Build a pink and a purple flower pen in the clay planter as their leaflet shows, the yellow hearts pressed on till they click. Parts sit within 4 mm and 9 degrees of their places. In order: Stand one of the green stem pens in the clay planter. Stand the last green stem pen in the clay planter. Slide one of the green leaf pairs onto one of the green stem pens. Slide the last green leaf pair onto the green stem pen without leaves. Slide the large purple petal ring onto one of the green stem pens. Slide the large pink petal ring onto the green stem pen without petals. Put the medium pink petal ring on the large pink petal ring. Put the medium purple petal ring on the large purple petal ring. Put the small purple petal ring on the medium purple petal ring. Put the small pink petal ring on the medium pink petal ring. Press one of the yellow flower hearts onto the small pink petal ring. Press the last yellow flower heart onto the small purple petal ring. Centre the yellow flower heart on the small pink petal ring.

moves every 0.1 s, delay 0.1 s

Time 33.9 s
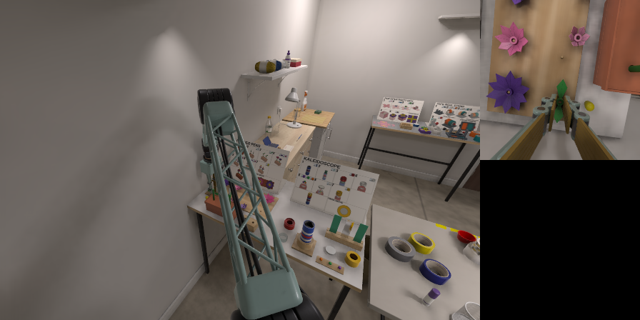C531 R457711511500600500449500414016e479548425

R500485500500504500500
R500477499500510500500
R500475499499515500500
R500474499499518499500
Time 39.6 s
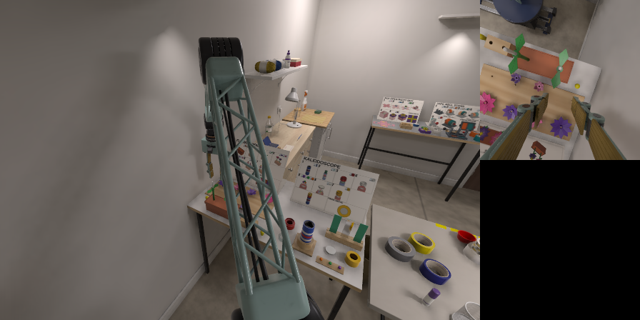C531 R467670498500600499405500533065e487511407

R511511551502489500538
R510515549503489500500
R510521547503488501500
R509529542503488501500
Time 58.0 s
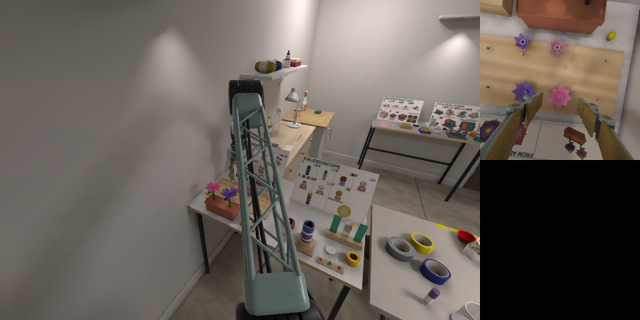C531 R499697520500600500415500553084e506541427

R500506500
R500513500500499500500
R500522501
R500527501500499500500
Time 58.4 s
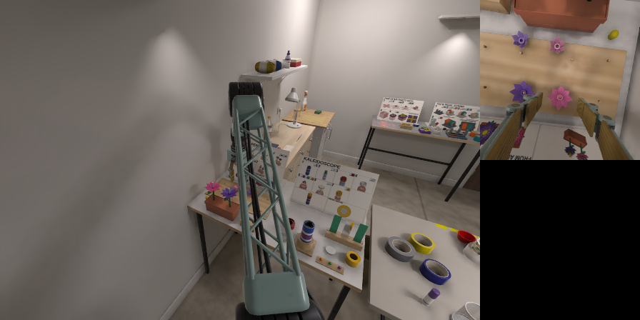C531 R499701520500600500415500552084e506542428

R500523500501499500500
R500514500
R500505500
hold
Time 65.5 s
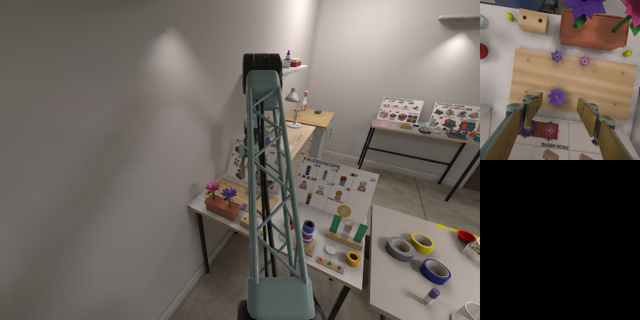C531 R519684506499600498414500551084e518521417

R507533504
R502520502
R499508500
hold
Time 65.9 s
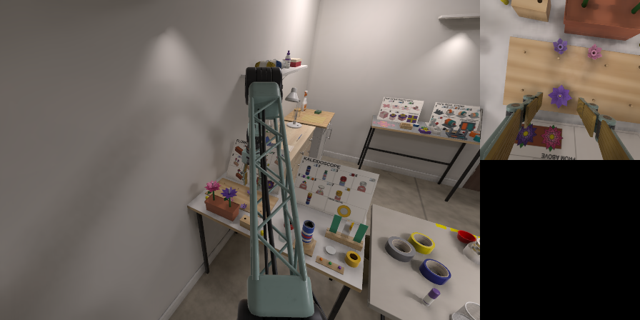C531 R522696507499600499414500551084e520530423

hold
hold
R500507500
R500513500
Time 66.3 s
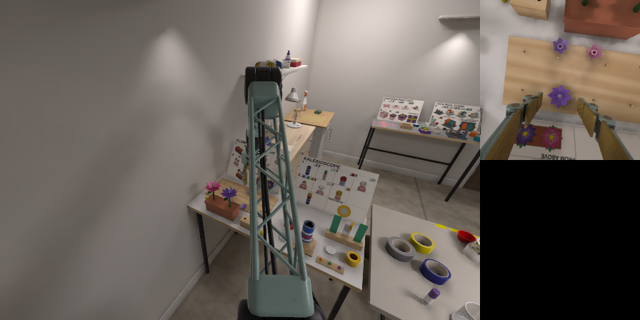C531 R521697507500600500414500551084e520530422

R500522500
R500526500
R500523500
R500514500
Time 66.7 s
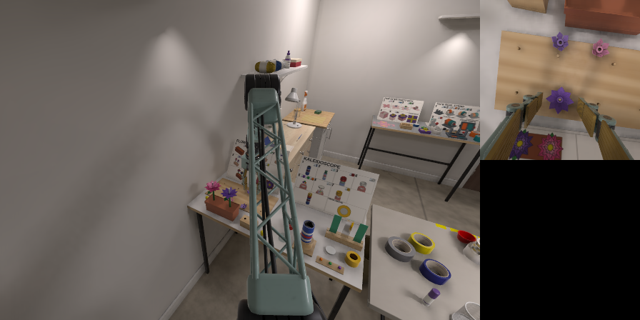C531 R521707507500600499414500551084e520536425

R500504500
hold
hold
R500500500500500500474
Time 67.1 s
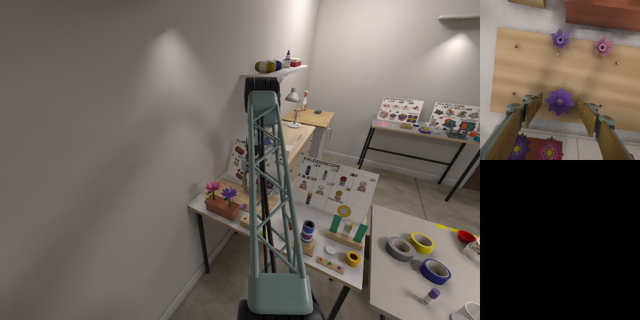C531 R521709507500600500414500551084e520538426

hold
hold
hold
hold
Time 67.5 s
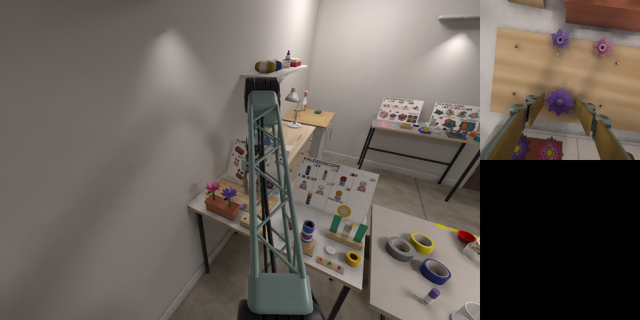C531 R521709507500600500414500551071e520539426

hold
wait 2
R500494500
R499486499
R495476493
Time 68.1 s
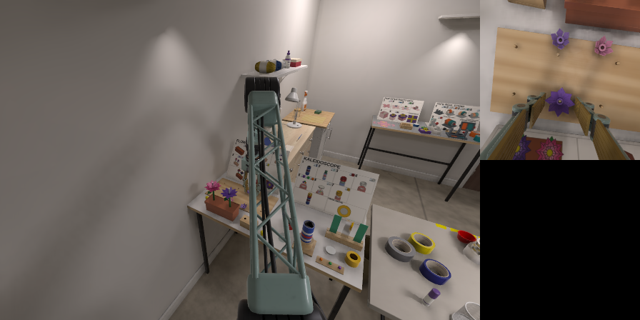C531 R521708507500600500414500551070e520538426

R489470486
R483465478
R480463474
R478463472
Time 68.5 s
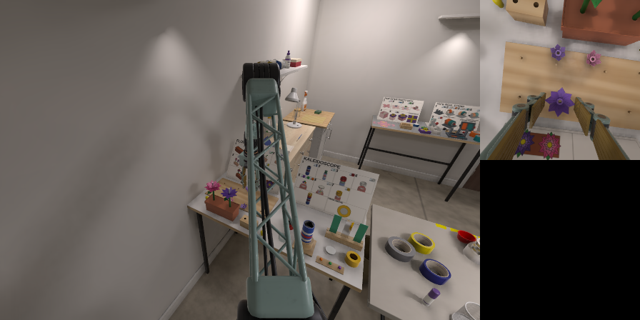C531 R517696501500600501414499551070e517525420

R477463471
R476464471497499500500
R477464470
R477464470
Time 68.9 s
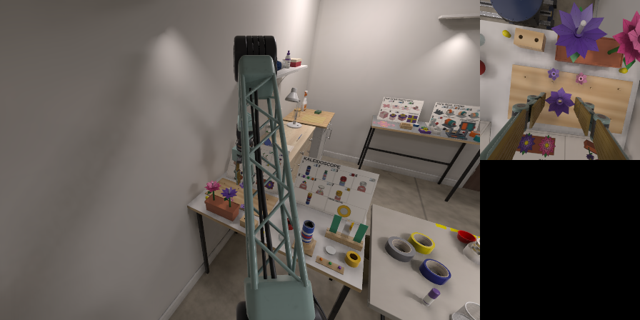C531 R507680489500600502414499551070e511508408

R477464470498499501500
R478466471
R479469474
R484477481
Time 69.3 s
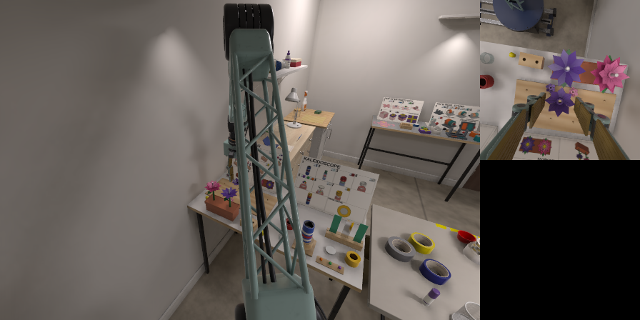C531 R497664476500600503413499550070e505492395

R490486488
R496495495
hold
hold
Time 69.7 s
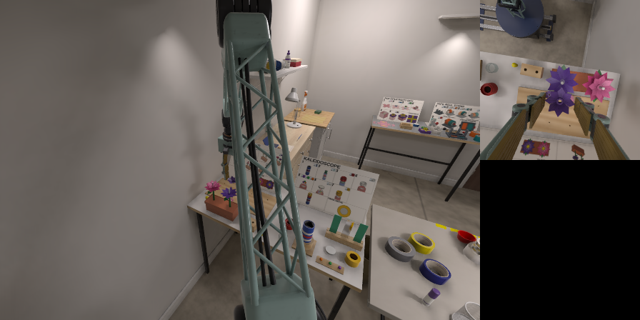C531 R492657470500600501413500550070e503487389

R500500500
hold
hold
R499499500
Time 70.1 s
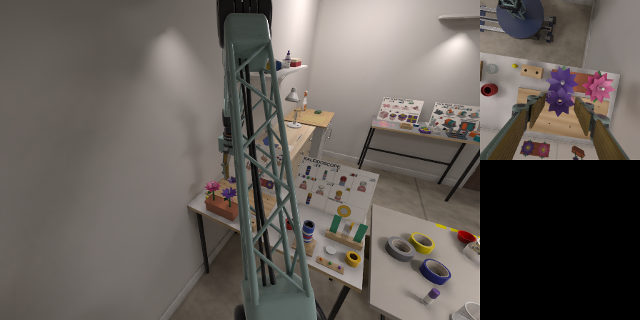C531 R492657470500600500413500550070e503487389

hold
hold
hold
R497501495
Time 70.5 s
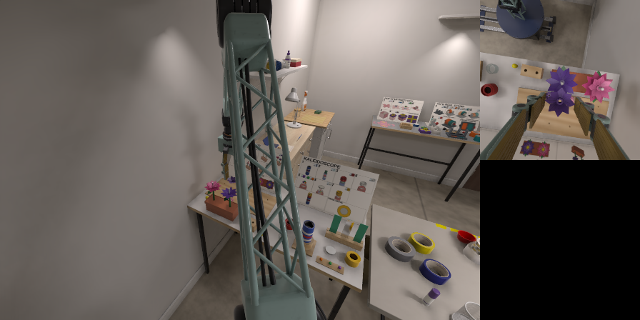C531 R492657470500600500413500550070e503487389

R494501489
R491502483
R490503481
R491505486
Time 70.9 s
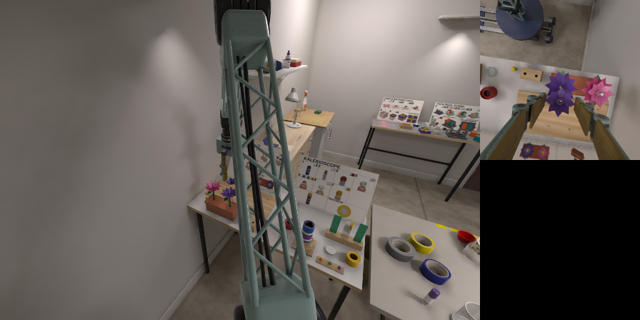C531 R490657466500600501413499550070e501485387

R495506492
R498508497
R500510499
R500514500
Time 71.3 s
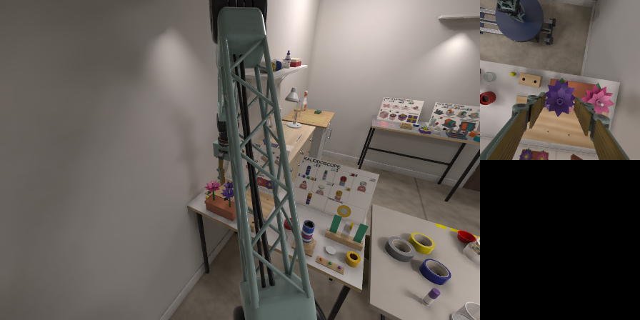C531 R487660461500600500413500550070e499485386

R500518500
R500516500
R500511500
hold
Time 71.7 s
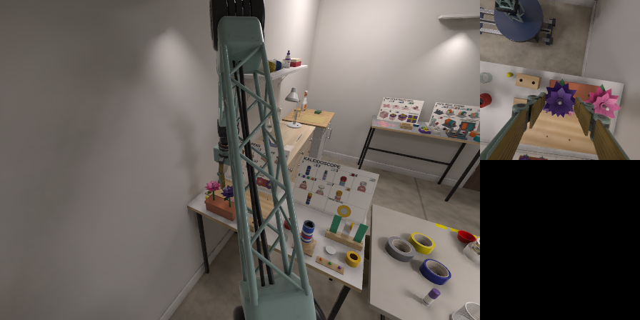C531 R487667461500600500413500550070e499489390

R500502500
hold
hold
hold
hold
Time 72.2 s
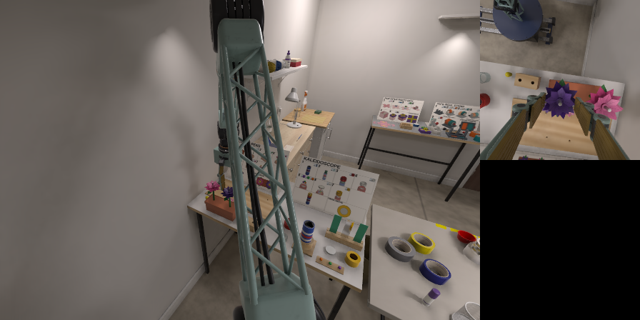C531 R487668461500600500413500550070e499489391

hold
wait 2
R501501500500500500514
R501500500500500500512
R500500500
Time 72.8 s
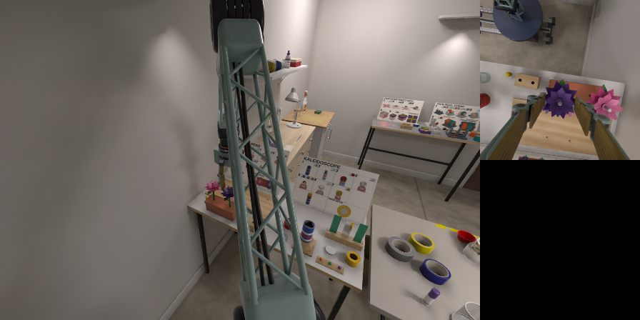C531 R487668461500600500413500550075e499489391

hold
R500496500
R500489500
R504483503500502500500
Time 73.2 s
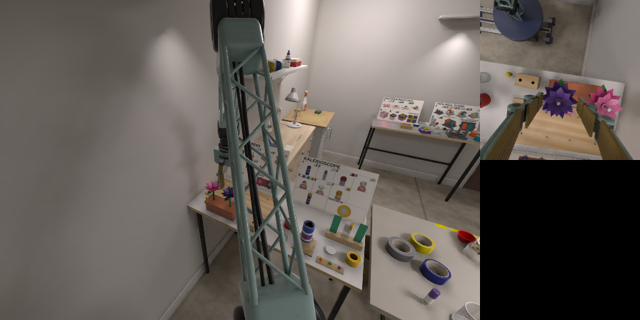C531 R487667461500600500413500550082e499489390

R511482507500507500500
R522487514499512500475
R533497521499515500500
R536513524500516500500
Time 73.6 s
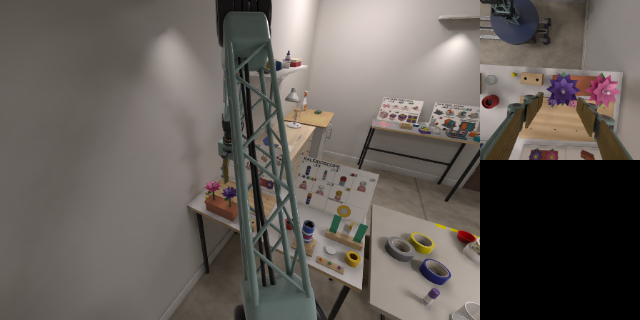C531 R494660466500600500421500561077e503486389

R531529520500514500500
R522541514501509499500
R514550509501504499500
R506552504
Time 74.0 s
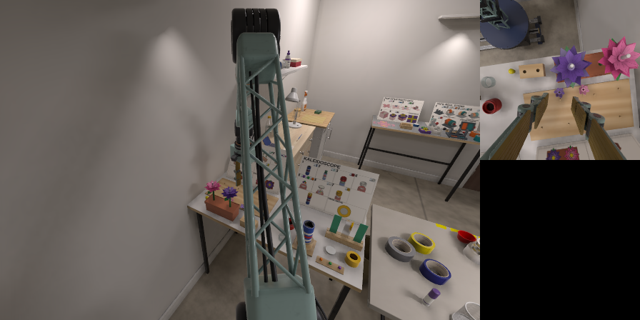C531 R506674473499600499433500574057e510496398

R502552501
R500544500
R499531499
R499516499
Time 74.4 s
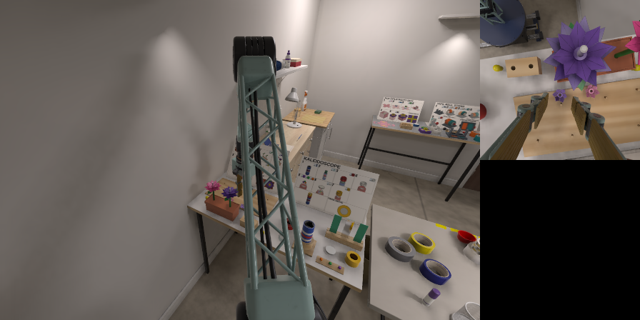C531 R507694474500600499433501574057e511510410

R500506499
hold
hold
hold
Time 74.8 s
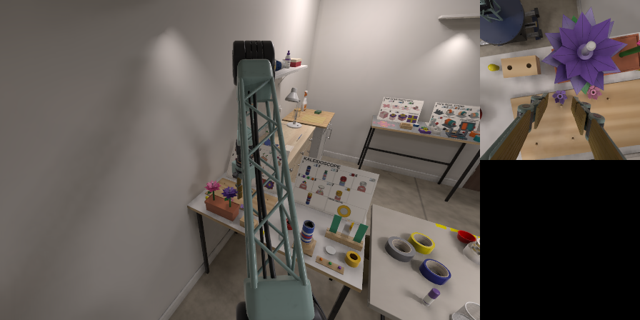C531 R507697474500600500433500574057e511512412

R502504501500500501500
R503509501500500503500
R502519501499500504500
R500525500499500505500
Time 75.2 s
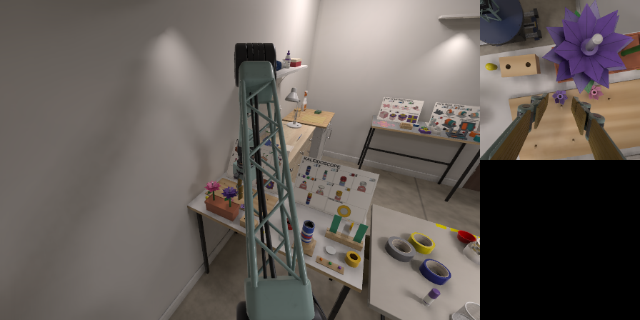C531 R508700474497600499433499574057e512514413

R499523500
R500515499
R499506500
R500502500
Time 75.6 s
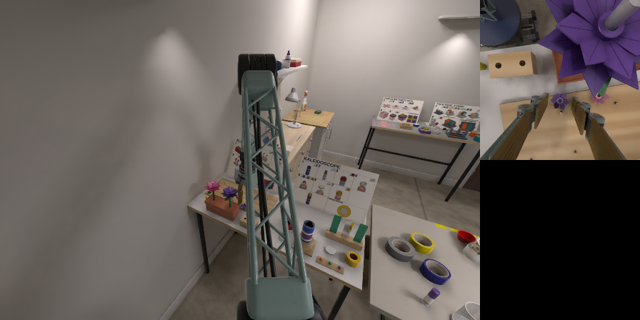C531 R508708474494600498433497574057e514521417

hold
R500500499501500500474
hold
R500500500
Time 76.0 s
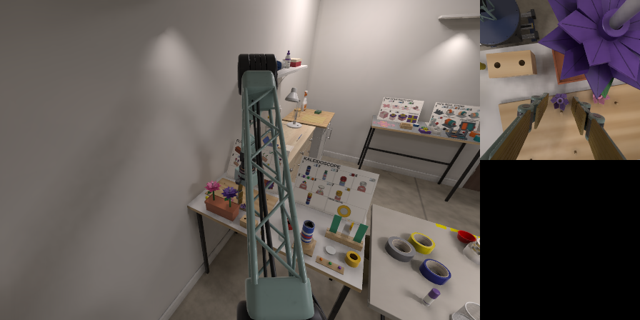C531 R508708474494600499433496574053e514521417

hold
hold
hold
R500493500
R500484500
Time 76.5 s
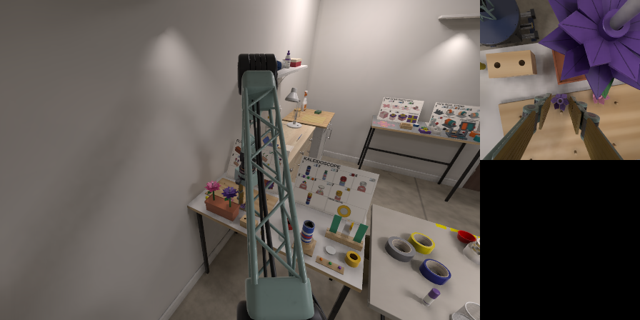C531 R508708474494600499433496574043e514521417

R501471500500497500500
R502461501499494499500
R501453499499493499500
R500450499499493498500
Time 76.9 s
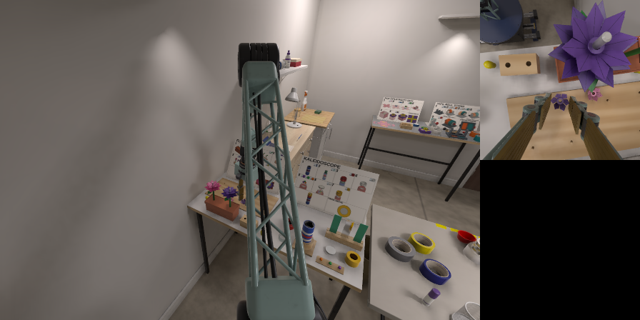C531 R508697474494600500430496571043e514512412

R498450499499493498500
R495450498499493498500
R492451496499493498500
R487453494499493498500
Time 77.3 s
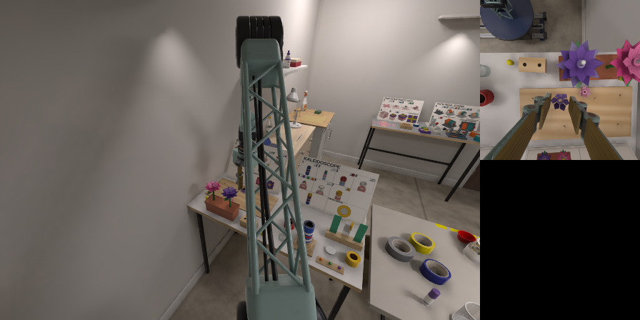C531 R508677474496600500423497564043e513498400

R479459491499493499500
R472467488499494499500
R470479487499494499500
R472490488499495499500
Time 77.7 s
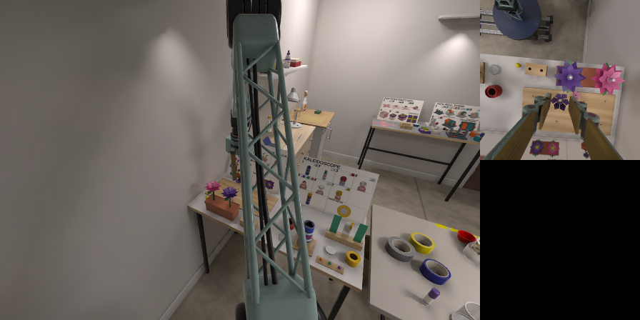C531 R499656470499600501416498555043e507486389

R482502493499497500500
R491508497499498500500
hold
R499502499
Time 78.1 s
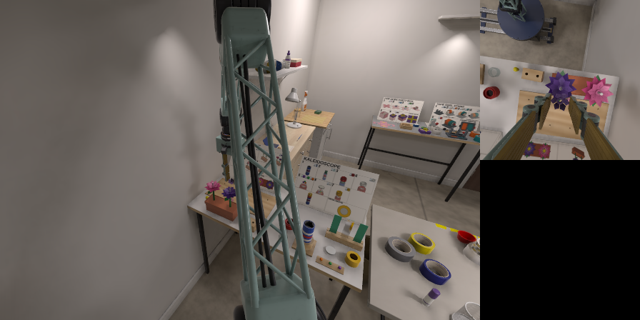C531 R490656466501600500413501550043e501485386

hold
hold
R498501495498500503500
R495501489495500505500
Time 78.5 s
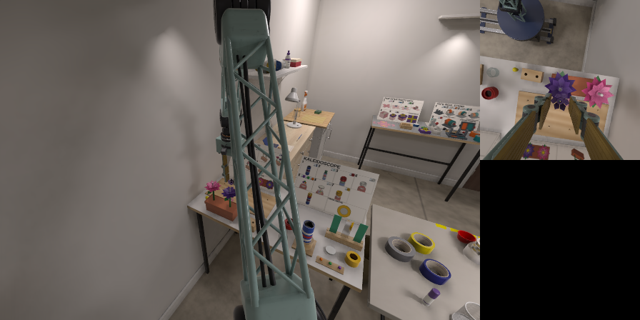C531 R490656466500600500413500550043e501485387

R496503489495500505500
R497505491
R499508495498500502500
R499509498
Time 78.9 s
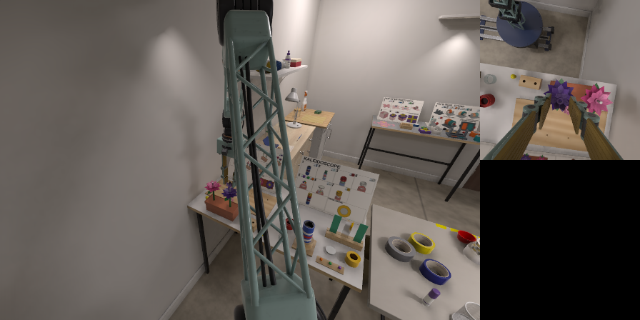C531 R488657462495600495413498550043e503486388

R500510500
R500510499
R500509499
R499509499
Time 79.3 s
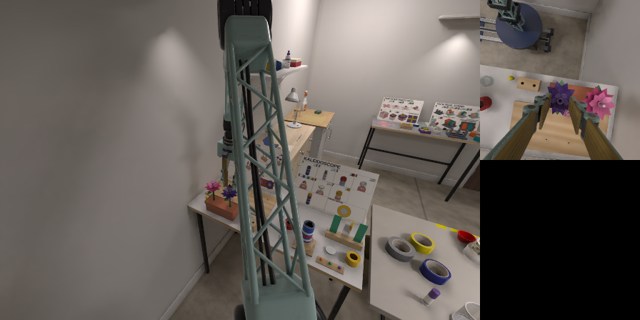C531 R488662461494600493413498550043e503488390

hold
R500502500
hold
hold
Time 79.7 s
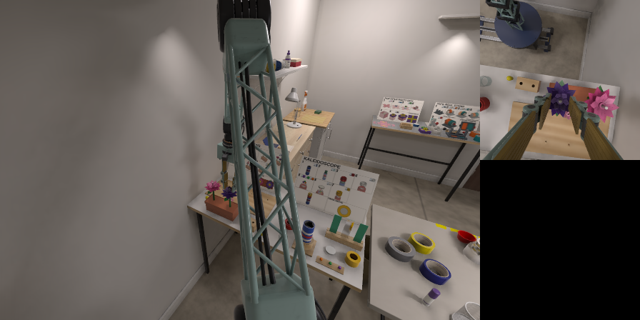C531 R488664461494600494413498550043e503489391

R500500500500500500515
R500499500500500500512
hold
R500500500
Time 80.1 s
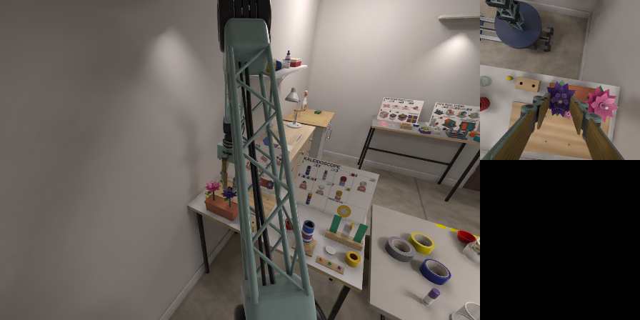C531 R488664461494600494413498550055e503489391

R500500500
R500494500
R500488501
R502483508500502500500
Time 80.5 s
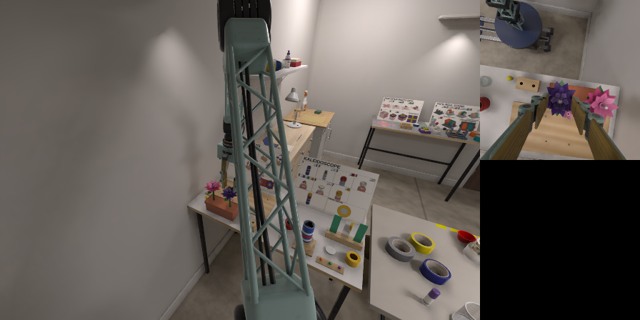C531 R488663461494600494413498550056e503489390

R505482518499504501500
R509483530497506501505
R511487540497507502500
R511495545497507502500
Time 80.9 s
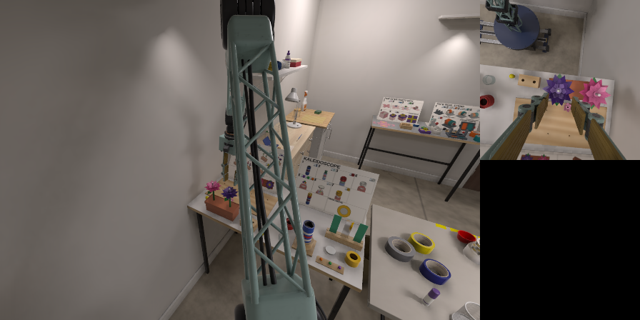C531 R490655469493599493416498555056e505489391

R510503542497507502500
R505518535498507502497
R501533526499507502500
R497544516500508502500
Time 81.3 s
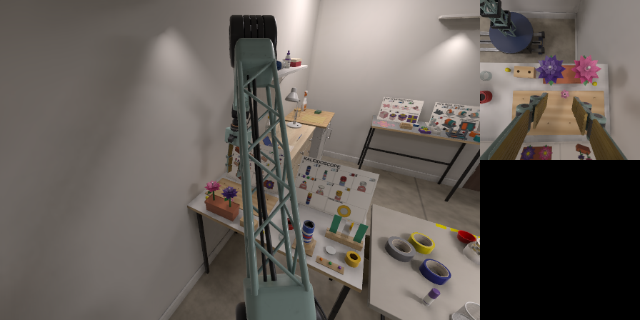C531 R494656486489599488423499563061e509501403

R493548508500509502500
R492550502499508502500
R491550500499508502500
R491548497499508502500
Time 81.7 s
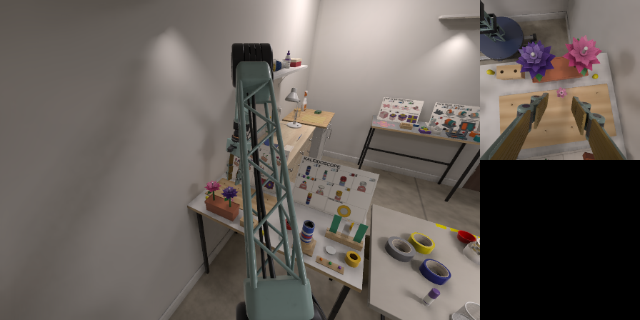C531 R492673490486598486430500571058e510516414

R491542495500507502500
R494532496500505502500
R496519497501504501500
R498508499
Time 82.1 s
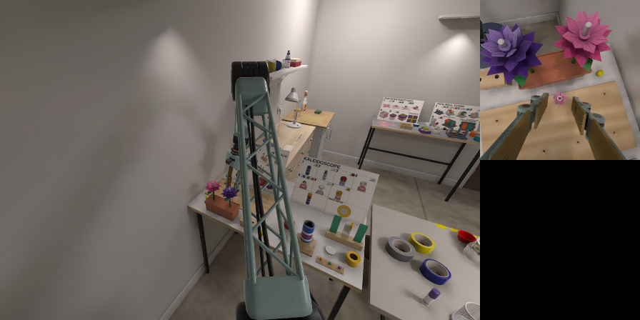C531 R489694489481597484438501579058e509527420

R499502500
R500501500500500500500
hold
hold
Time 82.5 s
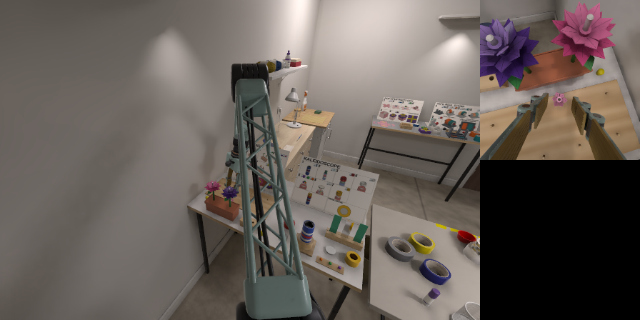C531 R488697489481597485440500580058e509528421

R499505499
R498511498
R497520497500499500500
R496524496
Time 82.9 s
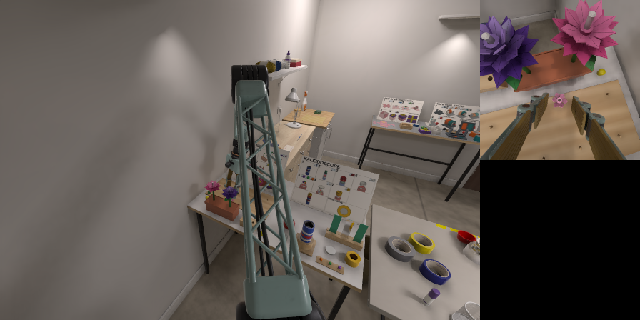C531 R488699488481597485440500580058e508529422

R496520497
R498512498
R499505499
hold
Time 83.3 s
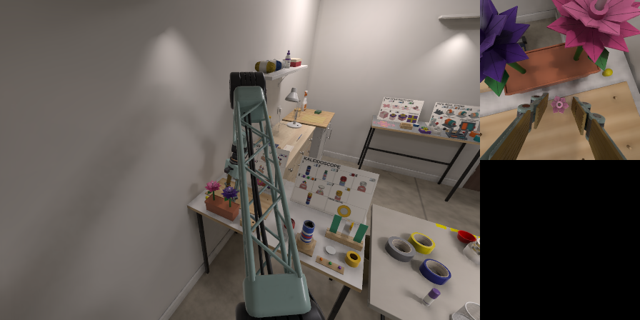C531 R486707487481597485439500579058e507534424

hold
R501500500500500500474
hold
hold
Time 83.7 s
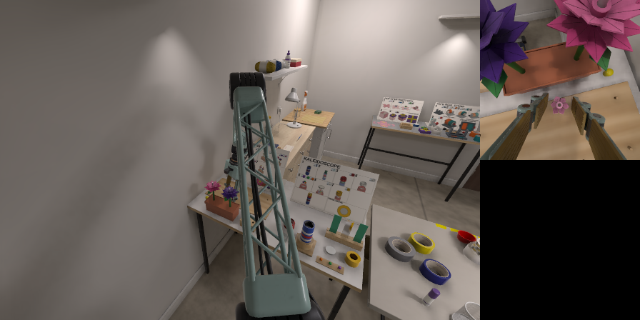C531 R486708487481597485439500579058e507535424

hold
hold
hold
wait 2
R500494500
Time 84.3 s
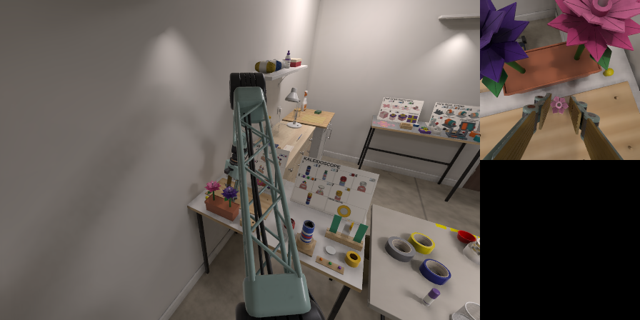C531 R486708487481597485439500579043e507535424

R500487501
R503477502500502500500
R505470504500505500500
R507460506500508500500
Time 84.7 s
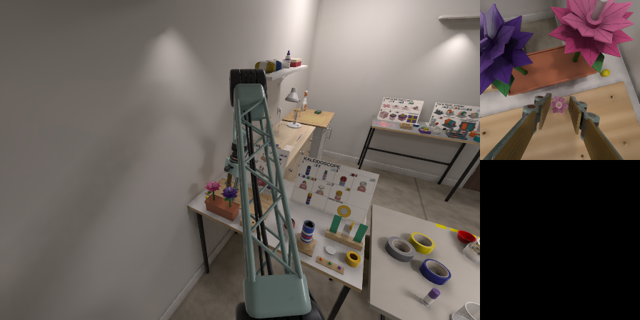C531 R486704487481597485439500580043e508531422

R508454507499509500500
R508450506499510500500
R507450506499510501500
R506450504499509501500
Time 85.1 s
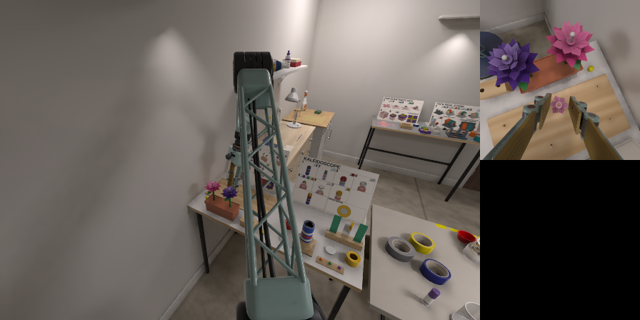C531 R490683490479597489452499588043e511518415

R506450504499509500500
R503450502498510500500
R500450500498510500500
R496452497499509500500
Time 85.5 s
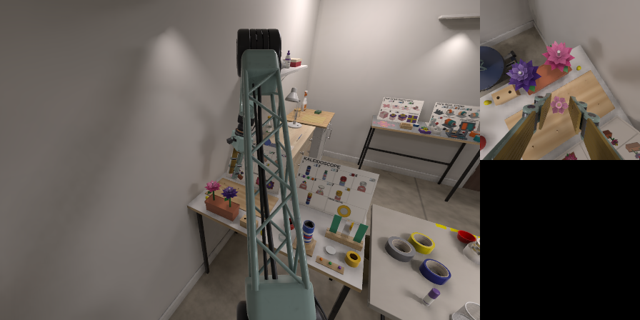C531 R492660492477597493466499594043e514504406

R490456492499509500500
R482471486499508500500
R475487480499507500500
R468503476499508500500
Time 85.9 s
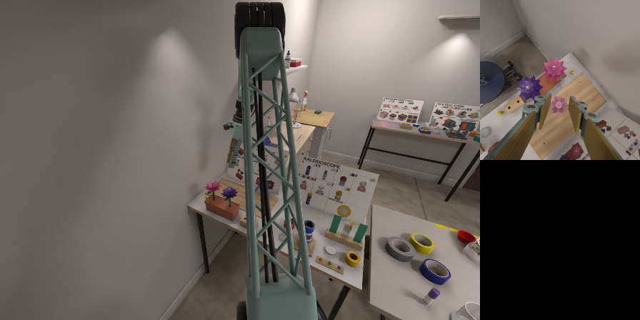C531 R488642488477597496480499598043e512492395

R464513474499509501500
R467524478499509501500
R474529484500508500500
R484526492500506501500
